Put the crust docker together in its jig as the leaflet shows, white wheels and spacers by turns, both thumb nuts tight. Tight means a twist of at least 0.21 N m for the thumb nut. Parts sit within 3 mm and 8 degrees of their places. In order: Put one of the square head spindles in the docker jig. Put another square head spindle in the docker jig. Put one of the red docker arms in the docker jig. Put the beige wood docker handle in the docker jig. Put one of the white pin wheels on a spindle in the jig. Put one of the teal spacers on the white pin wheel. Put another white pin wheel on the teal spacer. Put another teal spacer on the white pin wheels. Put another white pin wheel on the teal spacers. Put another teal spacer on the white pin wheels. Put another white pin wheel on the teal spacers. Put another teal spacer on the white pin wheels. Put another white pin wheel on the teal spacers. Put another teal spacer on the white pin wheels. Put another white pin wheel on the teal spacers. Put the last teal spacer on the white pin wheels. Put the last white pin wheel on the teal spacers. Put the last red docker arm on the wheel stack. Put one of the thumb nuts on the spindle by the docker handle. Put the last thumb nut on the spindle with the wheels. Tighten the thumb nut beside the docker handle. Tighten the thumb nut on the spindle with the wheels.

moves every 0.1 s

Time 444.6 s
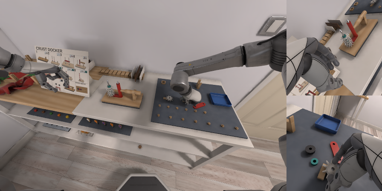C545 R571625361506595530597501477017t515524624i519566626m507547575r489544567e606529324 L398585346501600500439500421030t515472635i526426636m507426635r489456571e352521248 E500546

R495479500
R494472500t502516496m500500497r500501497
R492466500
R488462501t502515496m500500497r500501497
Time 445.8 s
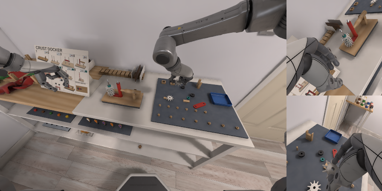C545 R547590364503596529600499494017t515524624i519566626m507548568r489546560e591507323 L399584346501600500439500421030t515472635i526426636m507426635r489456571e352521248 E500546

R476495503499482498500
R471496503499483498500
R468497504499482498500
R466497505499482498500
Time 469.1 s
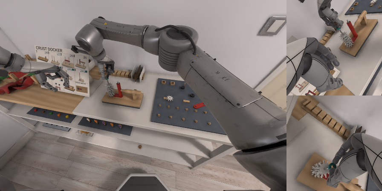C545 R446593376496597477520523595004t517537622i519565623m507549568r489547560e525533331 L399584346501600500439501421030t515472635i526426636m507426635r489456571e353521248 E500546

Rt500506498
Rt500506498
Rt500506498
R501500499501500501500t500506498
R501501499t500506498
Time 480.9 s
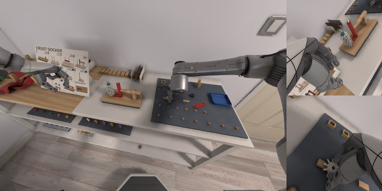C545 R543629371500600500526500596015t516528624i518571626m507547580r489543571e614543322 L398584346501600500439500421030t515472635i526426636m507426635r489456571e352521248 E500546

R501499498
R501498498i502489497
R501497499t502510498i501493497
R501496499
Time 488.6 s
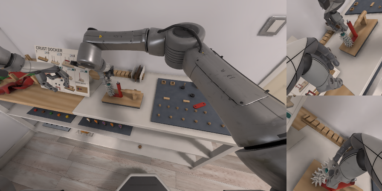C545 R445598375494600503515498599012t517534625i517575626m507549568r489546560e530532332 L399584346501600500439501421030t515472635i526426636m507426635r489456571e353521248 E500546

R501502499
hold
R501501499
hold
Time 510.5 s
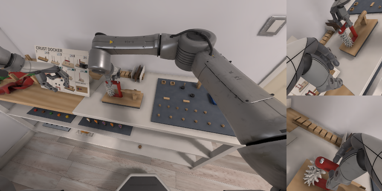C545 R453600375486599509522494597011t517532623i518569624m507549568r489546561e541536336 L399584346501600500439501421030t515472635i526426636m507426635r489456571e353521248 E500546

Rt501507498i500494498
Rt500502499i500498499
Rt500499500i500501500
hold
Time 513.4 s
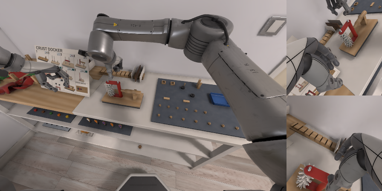C545 R460585375487599509520494598024t515523622i517578624m507547580r489544571e547528335 L399584346501600500439501421030t515472635i526426636m507426635r489456571e353521248 E500546

R548496501499495498500
R553501501499494498500
R554501500499494498500
R555502500499495498500t500499500i500501500
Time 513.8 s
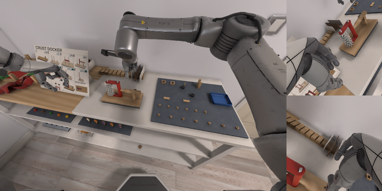C545 R481585376488599507512494599024t515523622i517578624m507547580r489544571e568527335 L399584346501600500439501421030t515472635i526426636m507426635r489456571e352521248 E500546

R554502500499495497500t499497500i499503500
R554503500498495497500t500499500i500501500
R554502500498494498500t499496500i499504500
R554502501499494498500t500499500i500501500
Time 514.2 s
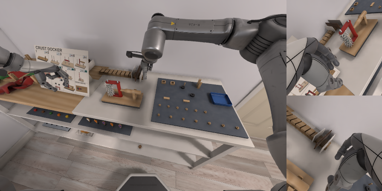C545 R504586376491599505503495600028t515520622i517581624m507547580r489544571e590527331 L399584346501600500439501421030t515472635i526426636m507426635r489456571e352521248 E500546

R554502500499495498500t499496502i499504502
R554502500499495498500t500499500i500501500
R554501501499495498500t499496503i500504503
R554502501499494498500t499498502i500502502
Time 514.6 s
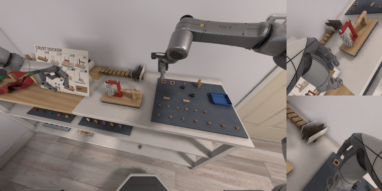C545 R526587377494600504496496600033t514517624i516585626m507547580r489544571e610529321 L399584346501600500439501421030t515472635i526426636m507426635r489456571e352521248 E500546

R553502500499494498500t499495504i500505505
R554502500499495498500t499496503i500501501
R554502500499495498500t499496503i500504503
R553503500499495498500i500501500
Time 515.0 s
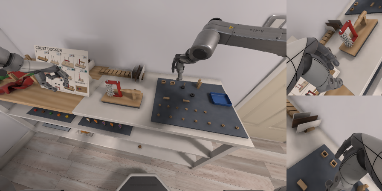C545 R548589378497600502487497599040t513512629i516589630m507547580r489544571e627530309 L398584346501600500439501421030t515472635i526426636m507426635r489456571e352521248 E500546

R553504500499495498500t499497503i500504504
R553504501499494498500t500499502i500500501
R552509501499494498500t499497503i500503504
R549516500499494498500t500499500i500501501
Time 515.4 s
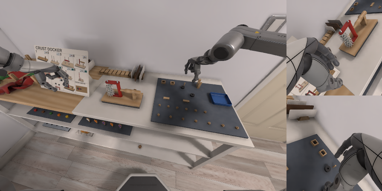C545 R569592379500600501479499598044t512510632i516592633m507547580r489544571e638532296 L398584346501600500439501421030t515472635i526426636m507426635r489456571e352521248 E500546

R542527499499496499500t499497503i500504504
R534535499t500499501i500501501
R523538499t499497502i500504502
R515536499t500499500i500501500e503511499
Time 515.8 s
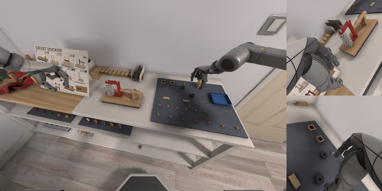C545 R582606379500600500476500597048t512507634i516596635m507547580r489544571e643538289 L398584346501600500439501421030t515472635i526426636m507426635r489456571e352521248 E500546

R508530498t499495501i500504501
R505524498t500499500i501500500
R503517498t499496500i500503500
R502510499t499495500i500506500
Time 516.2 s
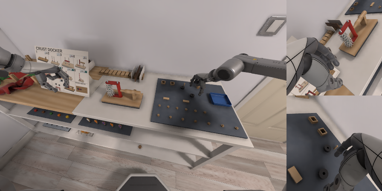C545 R584617379500600500476500597053t511504634i516598635m507547580r489544571e643542289 L398585346500600500439500421030t515472635i526426636m507426635r489456571e352521248 E500546

R501504499t499491500i500510500
Rt498491500i500509500
hold
hold
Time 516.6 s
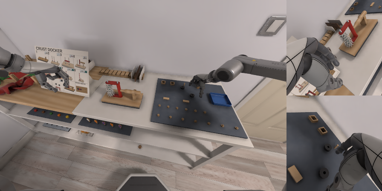C545 R584618379500600500476500597068t509493634i516609635m507547580r489544571e643542289 L398585346500600500439500421030t515472635i526426636m507426635r489456571e352521248 E500546

hold
hold
hold
R499499499
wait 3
Ri501500500m500500501
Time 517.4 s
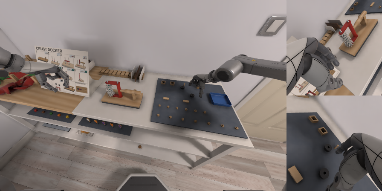C545 R584618379500600500476500597068t509493634i516609635m507547580r489544571e643542290 L398585346500600500439500421030t515472635i526426636m507426635r489456571e352521248 E500546

Rt500499500i503501500m499501513
Rt500498500i506503500m498511534
Rt500497499i507505499m499541550
Ri506504499m500556541
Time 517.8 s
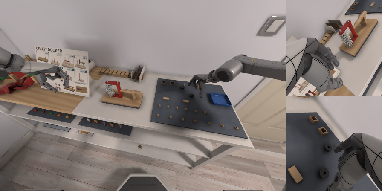C545 R584618379500600500476500597083t509491633i523611635m505569625r489544571e643542290 L398585346500600500439500421030t515472635i526426636m507426635r489456571e352521248 E500546

Rm502548520
Rt500499500i502501500m502531504
hold
hold
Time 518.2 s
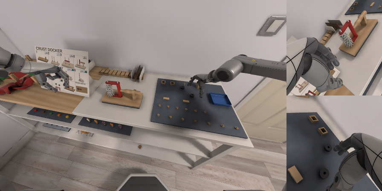C545 R584618379500600500476500597104t509490633i526612635m507611635r489544571e643542290 L398585346500600500439500421030t515472635i526426636m507426635r489456571e352521248 E500546

Rm500502500
Rt500502501i500499500
R501500500t500507502i500498501m500497500r500500499
R501501500500501500500t500502501i500501500m500499500r500499500
R500502499500502500500t500503500i500499499m500496500
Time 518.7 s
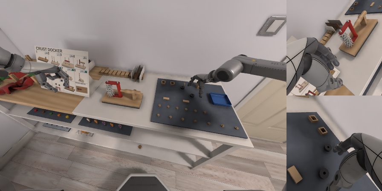C545 R584618379500600500477500597100t509494634i525610636m507610635r489544571e643543290 L398585346500600500439500421030t515472635i526426636m507426635r489456571e352521248 E500546

R500502499501502500500t500502500i500498500m500495500
R500502499501503500500t501503500i500498500
R500503499500503500500t501503500i500499499m500495500r500501500
R500503498500503500500t501503500i501498498m500495500
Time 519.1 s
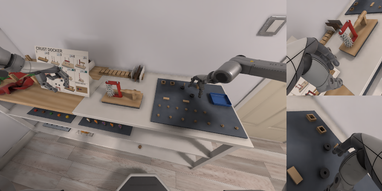C545 R584619379500600501481499598091t510497634i525602638m507605635r489543571e643543290 L398585346500600500439500421030t515472635i526426636m507426635r489456571e352521248 E500546

R500503498500503500500t500503500i501503499m500495500
R500503499500503500500t501503500i501510497m500495500
R500503499500503500500t501503500m500495500
R500503499500503500500t500503500m500496500
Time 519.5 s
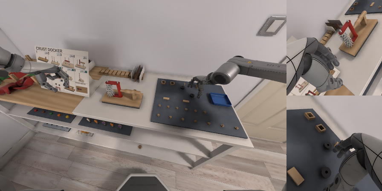C545 R584621379500600500485500599087t510501634i526610635m507599635r489544571e642543291 L398585346500600500439500421030t515472635i526426636m507426635r489456571e352521248 E500546

R500503499500503500500t501503500m500495500
R500503499500503500500t501503500m500496500
R501503499500504500500t501506500m500495500
R501503499500504500500t501503500m500496500
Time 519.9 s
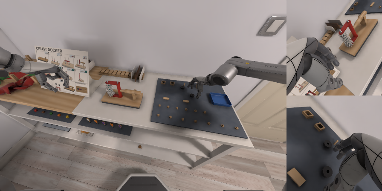C545 R584622379500600500490500599081t511505634i526612635m507593635r489544571e642544291 L398585346500600500439500421030t515472635i526426636m507426635r489456571e352521248 E500546

R500503499500503499500t501505500m500495500
R500502498500503500500m500496500
R500502498500503500500t501506500m500495500
R500502498500503500500t500503500m500496500
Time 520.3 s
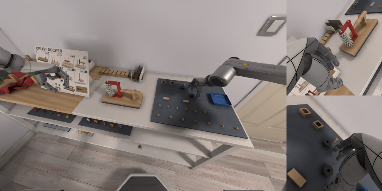C545 R584624379500600500495500600074t512510634i526612635m507588635r489544571e642545292 L398585346500600500439500421030t515472635i526426636m507426635r489456571e352521248 E500546

R500503499500502500500t501505500m500495500
R500504499500502500500m500496500
R500505499t501506500m500495500
R499507499t501507500m500496500
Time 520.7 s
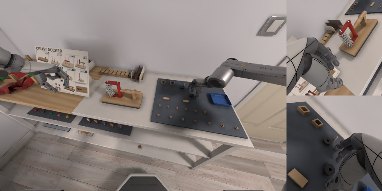C545 R584626379500600500497500600066t513515634i526612635m507582635r489544571e641546293 L398585346500600500439500421030t515472635i526426636m507426635r489456571e352521248 E500546

R500507499t500501500i499496501m500498500
R500506499t500505499i499492501m500496499r500500498
R500504499t500499500i500496500m500499500r500499500
Rt500502500i500495500
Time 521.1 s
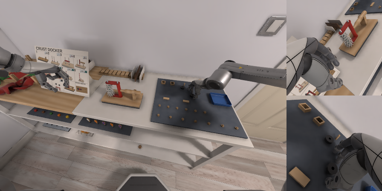C545 R584629379500600500497500600055t514520634i525605636m507578635r489544570e641547294 L398585346500600500439500421030t515472635i526426636m507426635r489456571e352521248 E500546

R501500499t500502500i500495499m500502500r500500501
R501500499i500491500m500501500
Ri500490500
Ri500489500
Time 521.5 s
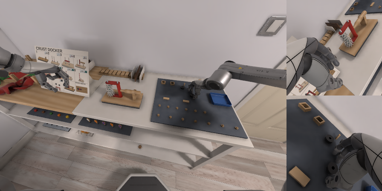C545 R584629379500600500497500600051t514522634i525597635m507580635r489543571e641547293 L398585346500600500439500421030t515472635i526426636m507426635r489456571e352521248 E500546

Ri500489500
Ri500489500
Rt500498500i500498500
Rt500504500i500500499m500497500r500500499
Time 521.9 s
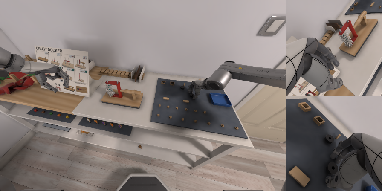C545 R584629379500600500497500600044t514522634i525584635m507580635r489544571e641547293 L398585346500600500439500421030t515472635i526426636m507426635r489456571e352521248 E500546

Rt500500501i500498500m500498500r500500501
Rt501503500i500495500m500498500r500500501
Rm500499500
Ri500495500
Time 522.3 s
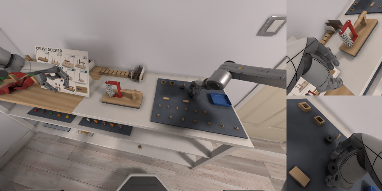C545 R584629379500600500497500600039t514524634i525582635m507577635r489544572e641547293 L398585346500600500439500421030t515472635i526426636m507426635r489456571e352521248 E500546

Ri500496500r500500499
Ri501500500
Rt500507499i500498500m500496499r500500498
Rt500500501m501500500r500499500
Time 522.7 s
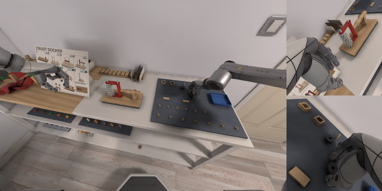C545 R584629379500600500497500600036t515526634i526579635m507576635r489544571e641547293 L398585346500600500439500421030t515472635i526426636m507426635r489456571e352521248 E500546

Rt500503500m500498500r500499500
Rt499497500m500502500r500500501
Rt500498500m500501500
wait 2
Rt500502500i500498500m500498500
Rt501505500i500496500m500496500
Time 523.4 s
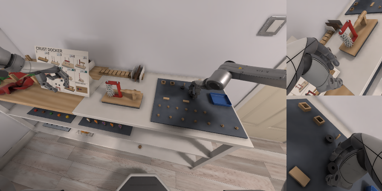C545 R584629379500600500497500600034t514526634i525576635m507575635r489543572e641547293 L398585346500600500439500421030t515472635i526426636m507426635r489456571e352521248 E500546

Ri500496500
Rt501504500i500496500m500496500
Rt501504500i500496500m500496500
Ri500496500m500496500
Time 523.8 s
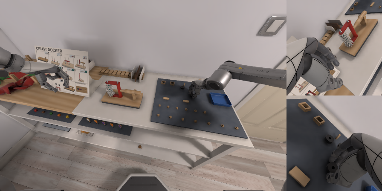C545 R584629379500600500497500600025t515530634i525571635m507571635r489543572e641547293 L398585346500600500439500421030t515472635i526426636m507426635r489456571e352521248 E500546

Rt500499500i500496500m500501500
Rt500501500i500499500m500499500
Rt501509498i500498499m500496499r500500498
Rt501515497i499496499m500493498r500500497
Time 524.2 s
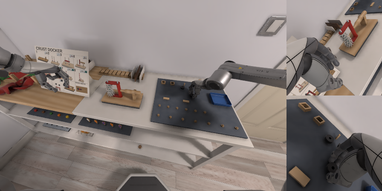C545 R584629379500600500497500600024t515531634i526570635m507571635r489543571e641547294 L398585346500600500439500421030t515472635i526426636m507426635r489456571e352521248 E500546

Rt501513497r500500497
Rt501512497i499494499m499493498r500500497
Rt501511497r500500497
Rt501512497r500500497
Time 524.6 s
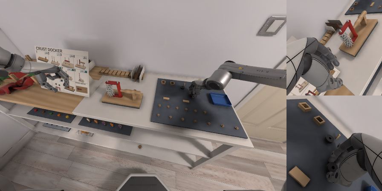C545 R584629379500600500497500600022t515532634i526570636m506570636r489543567e641547294 L398585346501600500439500421030t515472635i526426636m507426635r489456571e352521248 E500546

R500498499t501512497i499494498r500500497
R500497499t501512497r500501497
R500496500t501512496r500501497
R500494500t501512497r500501497
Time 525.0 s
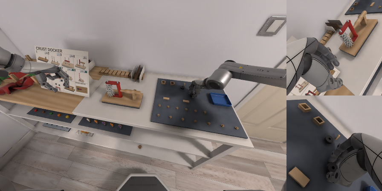C545 R584628379500600500497500600022t515532634i525569635m506570636r489544563e641547293 L398585346500600500439500421030t515472635i526426636m507426635r489456571e352521248 E500546

R500493499t501512497
R501492499t500512497r500501498
R501490499t500512497
R500491499t500512497r500502499
